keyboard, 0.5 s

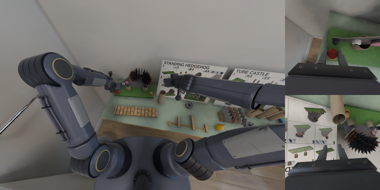R 170 465 450, -16 66 73, -98 -2 -20, 34. L -219 629 502, 1 91 42, 100 -1 -1, 32. Base. Head 0 54. Camera 683, 0 81 58, 100 0 0

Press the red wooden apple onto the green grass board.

L> f4 s2 x32
